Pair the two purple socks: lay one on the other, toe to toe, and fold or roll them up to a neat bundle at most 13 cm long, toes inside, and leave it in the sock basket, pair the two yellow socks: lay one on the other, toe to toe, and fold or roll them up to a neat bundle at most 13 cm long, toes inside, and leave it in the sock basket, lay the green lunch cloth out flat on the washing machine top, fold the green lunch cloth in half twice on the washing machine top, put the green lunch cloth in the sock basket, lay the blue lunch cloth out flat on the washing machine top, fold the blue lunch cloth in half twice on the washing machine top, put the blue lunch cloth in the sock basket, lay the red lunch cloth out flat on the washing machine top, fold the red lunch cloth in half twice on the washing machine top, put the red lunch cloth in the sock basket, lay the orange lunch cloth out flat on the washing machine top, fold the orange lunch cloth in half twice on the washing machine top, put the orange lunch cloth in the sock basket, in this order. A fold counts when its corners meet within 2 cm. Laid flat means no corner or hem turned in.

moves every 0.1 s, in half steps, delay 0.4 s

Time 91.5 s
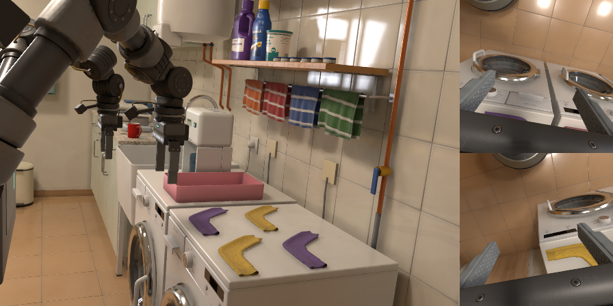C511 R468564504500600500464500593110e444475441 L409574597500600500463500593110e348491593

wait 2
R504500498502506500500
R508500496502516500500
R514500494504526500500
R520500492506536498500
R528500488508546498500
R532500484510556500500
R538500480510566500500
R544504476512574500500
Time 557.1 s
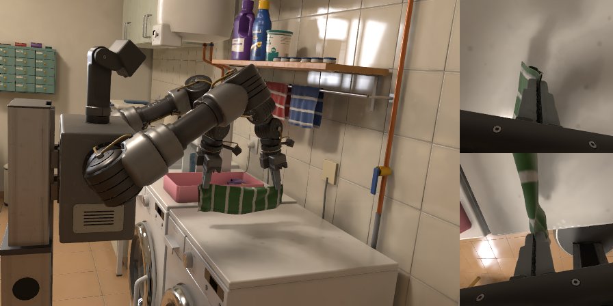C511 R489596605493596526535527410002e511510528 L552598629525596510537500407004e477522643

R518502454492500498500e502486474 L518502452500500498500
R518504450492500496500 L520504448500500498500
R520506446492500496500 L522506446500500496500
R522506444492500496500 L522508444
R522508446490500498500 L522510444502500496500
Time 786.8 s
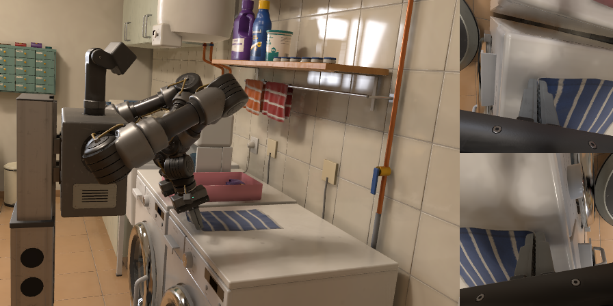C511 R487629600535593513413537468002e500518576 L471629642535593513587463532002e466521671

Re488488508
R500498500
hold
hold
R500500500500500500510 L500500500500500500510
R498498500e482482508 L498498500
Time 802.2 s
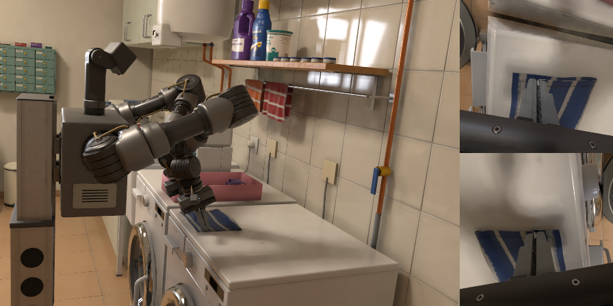C511 R492629601535593513413537468003e507525569 L475629644535593513587463532003e466523676

R498498498498500504500 L498498500498500504500
R500498500498500506509 L500498500498500506515
R500498500498500508500 L500496500496500508500
R498498500498500508507 L498496498496500508507
R498498500496500508500 L498498500496500508500
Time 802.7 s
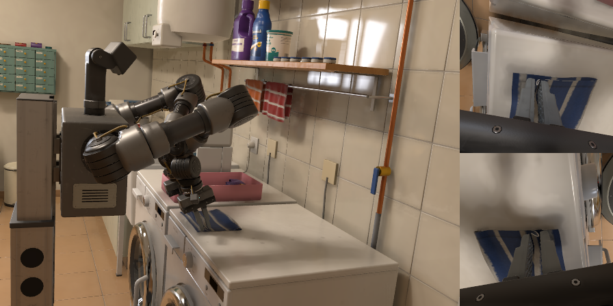C511 R492629601534593512412536468015e507525568 L475629644533593513588464532015e465523677

R498498500496500508507 L498500500498500508507
R498498498496500510500 L498498500498500508500
R498498498498500510507 L500498498496500508507
R498498500498500508500 L498500498496500508500
R498500500498500508507 L498500500498500508507
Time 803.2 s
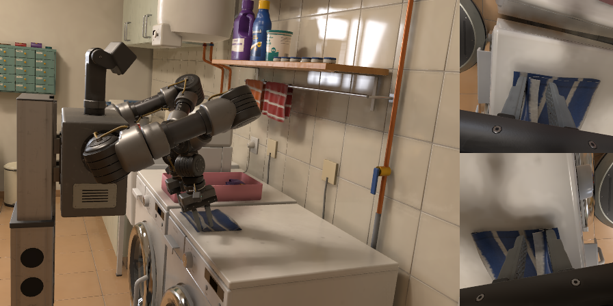C511 R491628601527596510410529467035e509525563 L474628644527596510590471533036e464523682

R500500500498500506500 L498500500498500506500
R500500500498500504500 L500498500498500504500
hold
hold
L500500500
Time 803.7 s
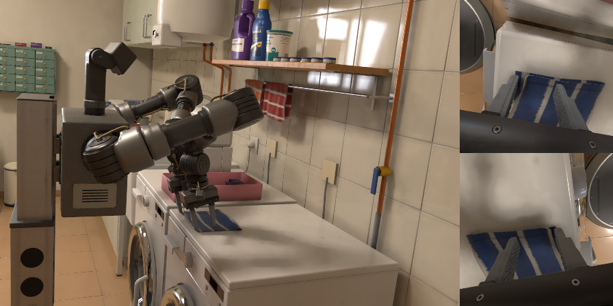C511 R491628600520598508408522466049e511526558 L474628643520598508591478534050e463523686

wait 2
R498502496498500502500 L496502498500500504500
R494504494498500506500 L492504498498500506500
R488506492496500512500 L486506498496500510500
R484506492496500514500 L482506496494500514500
R482506492494500514500 L482506496494500516500
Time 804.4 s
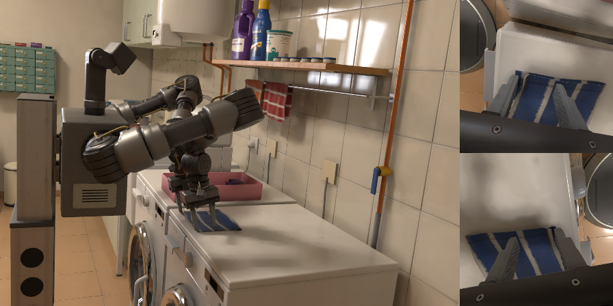C511 R491628600519598507408521466049e511526558 L474628643520598507592479534050e463523687

R484504492494500514497 L482506496494500514497
R484504494496500512500 L484504496496500512500
R486502494498500510497 L486502494496500510494
R486502494498500508500 L486500494498500508500
R488500496496500506496 L486500496498500506496
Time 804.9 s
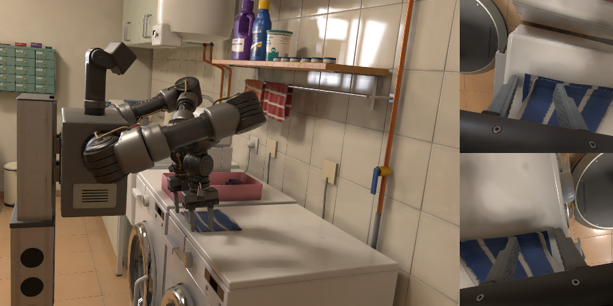C511 R488630598510599503407510466049e513528555 L470630643509600504593490535050e463526691

R488500496496500506500 L488500496498500504500
R490500496 L490500496498500504500
R492500496500500504500 L490500496498500504500
R492500496500500504495 L492500496498500504495
R492500496 L492500498
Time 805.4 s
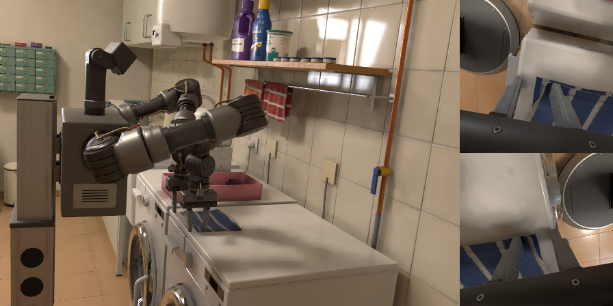C511 R484630597502600500406502465040e514530554 L467630641502600501594498535040e462527692

R492500498498500502497 L492500498500500502497
R494500498 L494500498
R496500498 L496500498
hold
R498498500500500500503 L500500500500500500503
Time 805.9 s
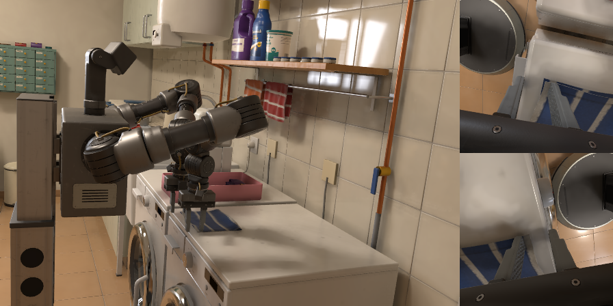C511 R482630596499600500406499466032e514530554 L464630641499600499594501535032e462528693

R500492500 L500494500
R500486502500500498506 L500486500500500500505
R502478500502500498500 L502478500500500498500
R500474500e490472492 L502472500500500498503
R502476500 L502474502
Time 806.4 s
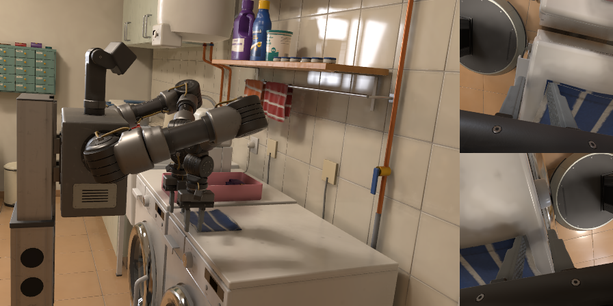C511 R481630596498600499406498465032e514530554 L464630640498600500594502535032e462527692

R502482500500500498500 L500482500502500498500
R502490502 L500490500
R500496500500500500503 L500496500
R500498500500500500500
hold
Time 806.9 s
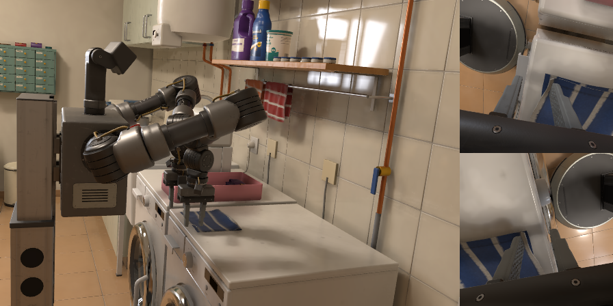C511 R482625596499600500406499465038e512524552 L464624640500600500594501535040e460523693

hold
hold
hold
R504500500500498500500 L502498500500502500500
R508498500500494500500 L504496500500506500500
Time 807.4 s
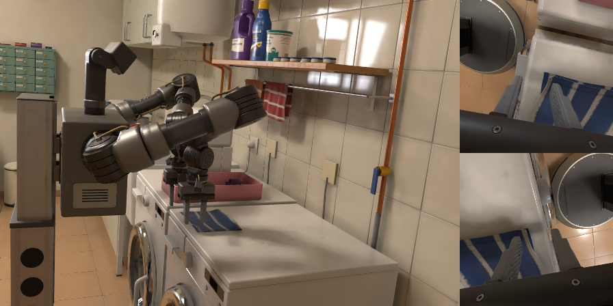C511 R482624596500600500406500465041e512524552 L464624640500600500594500535040e460522693

R514494502500488500500 L508494500500510500500e496492498
R520490504500482502500 L510492500500514498503e494488496
R528488506500478502500 L512488500502520498500
R534488506500474502503 L516486500502524498500
R538486506500468500500 L518486500502526498500
R540484506500466502500 L518486500502528498500
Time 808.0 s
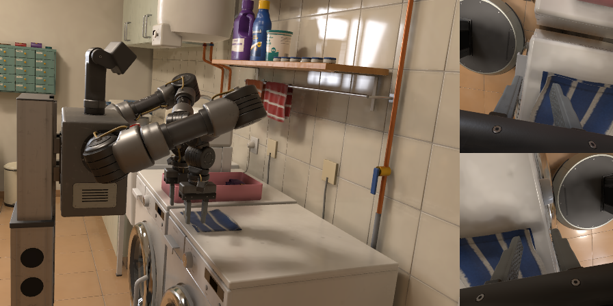C511 R484623597500600500408500460041e512523550 L465623641500600500595500530040e459521692

R542484508500464502500 L518484500502532496500
R544484508500462502500 L520484498502534496500
R544486510500460502500 L520484498502534496500
R544486510500462502500 L520486498502534496503
R542488510500462502500e494488500 L518488496504534496500
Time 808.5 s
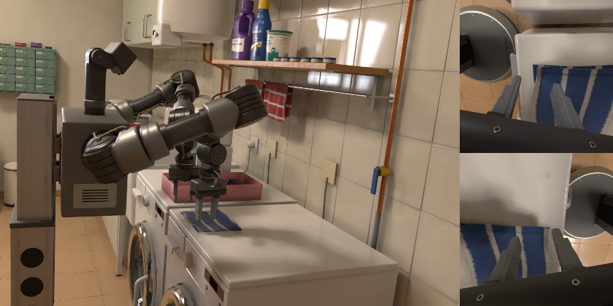C511 R493619598498600500422498438044e512523545 L469619641502600502600498508043e458518691

R538488508502464502500 L516490496504530498500
R524494504502478500500 L510494496502520498500e504504500
R508498502500492500500 Le510522512
R502500502500498500503 Le512532516
R508498506500488500500 L502500500500510500500
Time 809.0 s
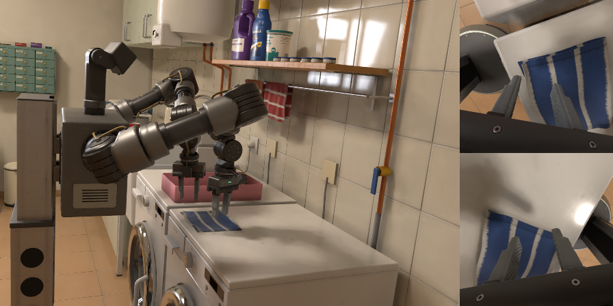C511 R504616600496600499447497415044e511521544 L474616640506600503597495478046e457516690

R520498506500478500500 L508498496502520498500e500496492
R524498508500470502500 L510496488504526496500
R524500508500470504500 L510498484504528496500
R522502510500468504500 L512500482504530498500
R522504512500468504500 L514502480504530498500
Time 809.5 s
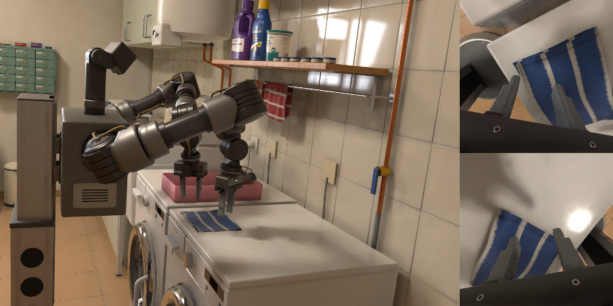C511 R507615601495600499458497409047e511520545 L476615639507600502595494468046e459520691

R522506514502466504500 L514502476504530496500
R522506514502466504500 L514502472504532496500
R520506510500468504500 L514502470506530496500
R518508512500470504500 L516504468506530496500
R516508512502472504500 L516504466506528496500
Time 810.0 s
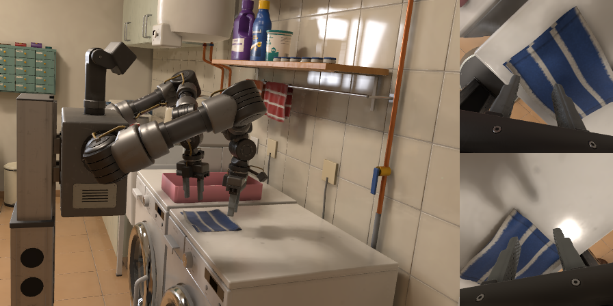C511 R513616604493600497484496401047e511521549 L479615635510599504583493445046e461519685

R516510512502472504500 L516504466504528498500
R512508510502474504500 L516504464504526498500
R510510510502478504500 L516506466506524498500
R506508508502484504500 L514506468506520496500
R504508506502488502500 L514506468504516498500
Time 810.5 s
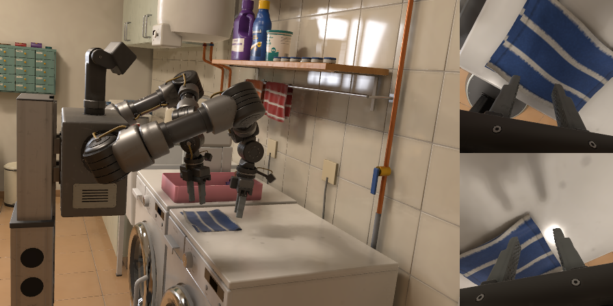C511 R518618607490599496511497401047e511523554 L483616627515599505566494425046e464519676

R500510504502490502500 L514506468504514498500
R498512504502494502500 L514510468504514498500
R498512502504496502500e502502500 L514514466506512498500
R498512502504496500500e502502498 L514516464506512500500
R498512502504496500500 L516518462506510500500
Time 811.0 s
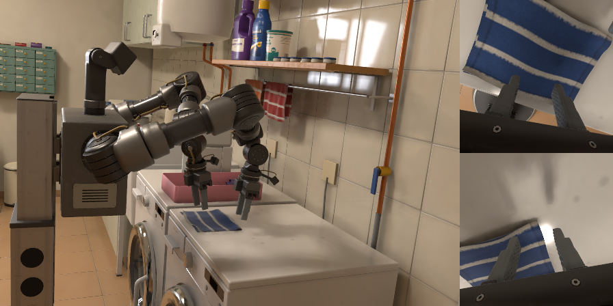C511 R520620609487599495528499404047e511524557 L487618619517598507551497414046e466520666

R498514504504496500500 L516520462504510500500
R498514502504496502500 L516520466504510500500
R498514502502496502500 L514518468504508500500
R498514502502496502500 L512518470504506500500
R498510502502498500500 L510516474504506500500
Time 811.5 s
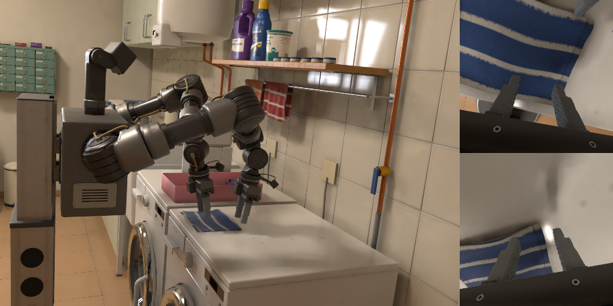C511 R520623610486599498532502405047e512526557 L490622610519598510542501409046e468524654

R498508502 L508512482
R498504502502500500500 L504506488502504498500
L502502494
hold
hold
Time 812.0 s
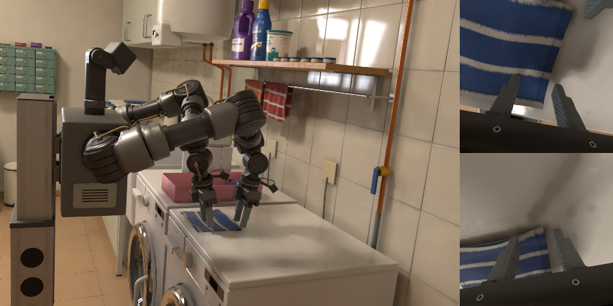C511 R519627610485599499534504406047e513528556 L493626602519597512535505407046e469528645

L500500502
hold
hold
R500502500 L500502500
R498504498 L498504500
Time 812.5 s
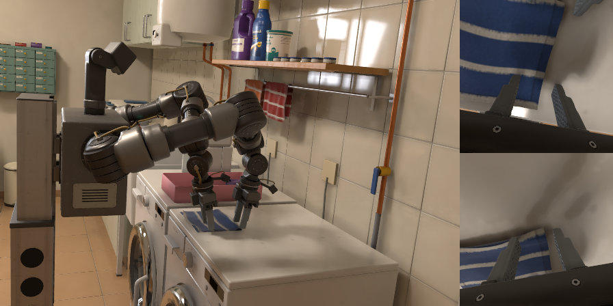C511 R519627610485599500534505406047e513529556 L494627601520597513534505406046e469528644

R496508498 L498508500
R494512498 L498512500
R494514500 L498512500500500498500
R496512500 L498512500
R496508500 L500510500e506516500
R498506500500500500495 L500506502502500500496e506516502
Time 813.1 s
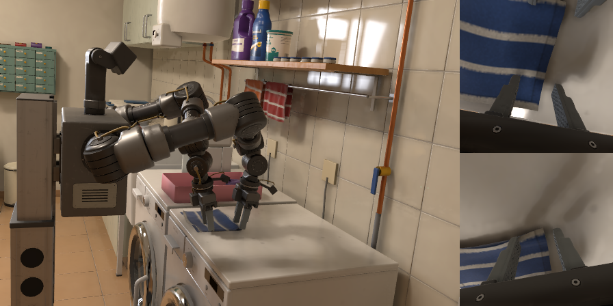C511 R519628610485599500534505406047e513530556 L494628601520597513534505406046e470529644

R498504500 L498502504e504510504
R498502502502500500495 L498502504502500500491
R498500504 L498500504
R496500508502500500495 L498500506502500500495
L498500508
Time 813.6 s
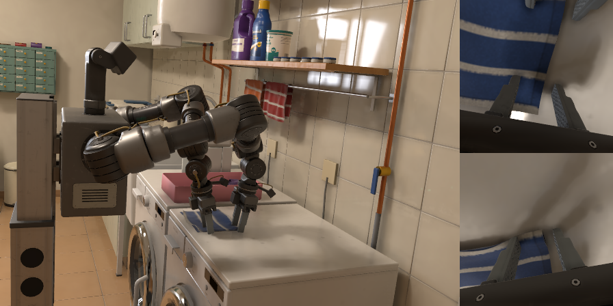C511 R518631610485599500534505406041e514531556 L494630602521597513534506406046e471532644

R496500508502500502495 L498500508502500500493
R498500506502500502500 L498500506
R498500506504500502492 L498500504502500502497
R498500506 L498500504504500502500
R498500506504500500497 L498500506504500502494
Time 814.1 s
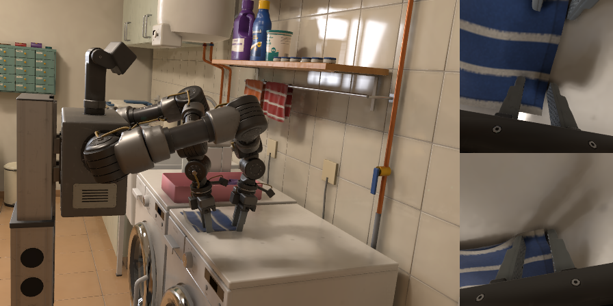C511 R517631611485599501534506406032e514531556 L493630602521597514534506406032e471532644

R498500506504500502500 L498500506504500502500
R498500506506500502495 L498500506504500502496e504510500
R498500506 L498500506504500500500e504512498
R498502504504500500497 L498502506504500500496
R498502506 L498502506
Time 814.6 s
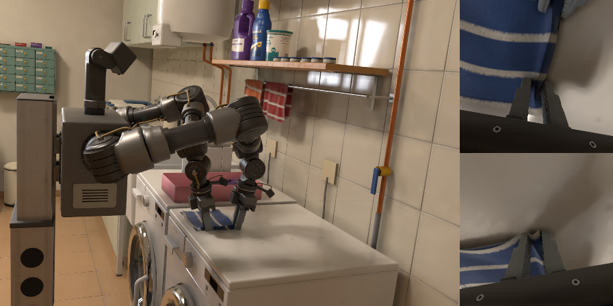C511 R517631612484599503534509406017e514532555 L493630604520597517534509406017e471531643

R496502506500498502494 L496502506500500500497
R496502508500498502494 L498502506
R498502508 L498502506
R498502508 L498502506
R498502506500500500495 L498502506
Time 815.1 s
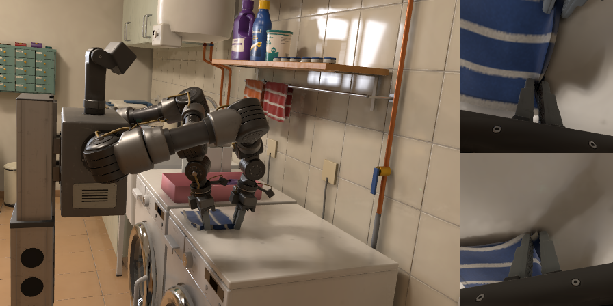C511 R516631614483598507534512407009e515533554 L492630605519596520534512407003e471533644

hold
hold
hold
hold
R500502502
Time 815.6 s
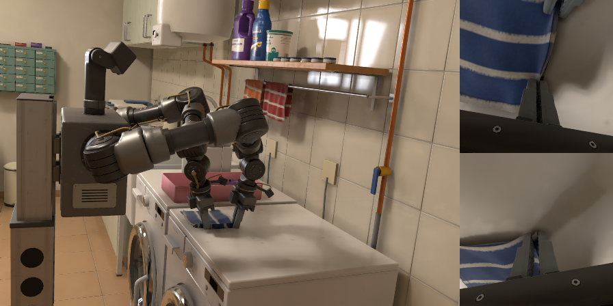C511 R516631615483598506535512407008e515533555 L492630606519596519534512407003e471533645

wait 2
R500500504 L498500502
R498496506 L498496504
R498492508498500498500 L498492508498500500500
R496486508496500498500 L496486508
R496484508496502498500 L496484508496500500500
R496484508 L496484508496500498500
R498488508498500500500 L498488506
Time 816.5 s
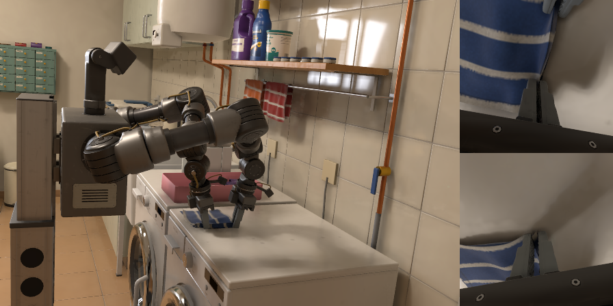C511 R515630616483598507535512407008e514532556 L492630607519596519534512407003e471532646

R498492506 L498492504
R498496504498500500500
hold
hold
hold
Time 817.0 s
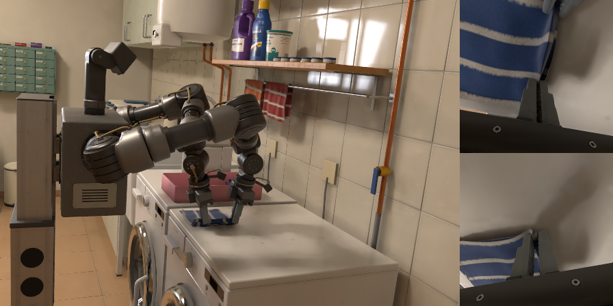C511 R515627618483599504534510407008e513530559 L491626609520597517534509407003e471529650

hold
R498494502 L498496504498500500500
R498490506498500498500 L496490508
R496484512 L496482512498500500500e492480516
R492480518496500498500 L494480516496500498500e488470518
R492478520496500498500 L492478518e486466524
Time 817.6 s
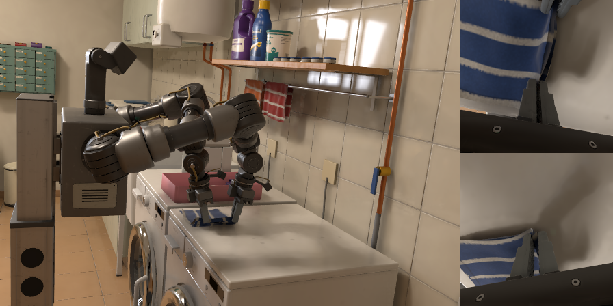C511 R515626618484599504534509406008e513530560 L491626609520597517534509407003e471529650

R492478522496500498500 L492480520496500498500e486468526
R490482522496500498500 L492482522496500500500
R490486524494500498500 L492484526496500498500
R490488528 L488488528494500498500
R490488532494500498500 L488490530
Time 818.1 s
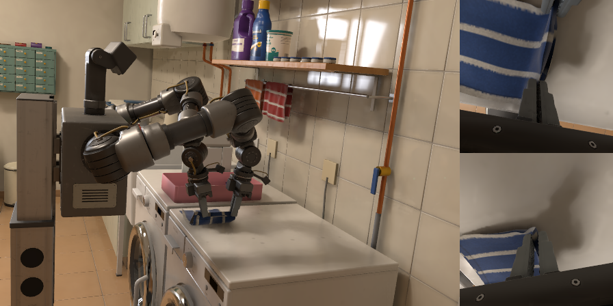C511 R513621622485599501534506406008e509527565 L489621613521597514534506406003e468523656

R488490532 L488492532496500500500
R486496530496500498500 L488494530496500498500
R488500530496500498500 L488498530496500498500
R490504530 L488502530496500500500
R488508530496500500500 L488508532
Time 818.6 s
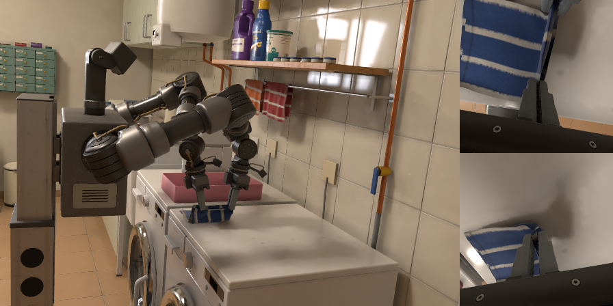C511 R510618629487599496535501406008e505525574 L487618620522597510534502406003e466520666

R488510532 L488512532498500500500
R488512530498500498500 L488512530498500498500
R490512526498500498500 L490510526
R492510520 L492508520498500500500
R494506514 L496506512
